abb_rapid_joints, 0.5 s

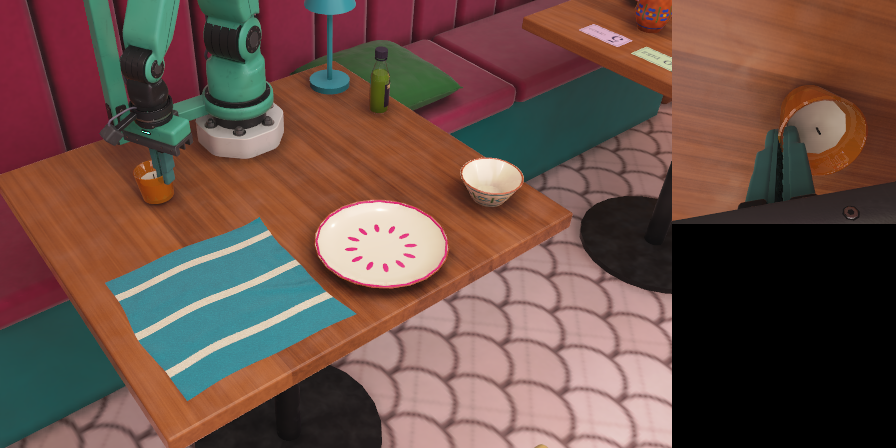R joints 63 5 145 32 1, 111 -216 808, -2 4 -100, -90 -44 0, 2. Camera 1139 -616 1578, -62 46 -64, 60 80 1
MoveAbsJ [62.9,4.9,145.2,32.5,0.8], vmax, fine, tool0;
g_MoveTo 2.2;

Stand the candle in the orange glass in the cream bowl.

MoveAbsJ [44.9,0.2,135.9,46.8,18.4], vmax, fine, tool0;
g_MoveTo 0.2;
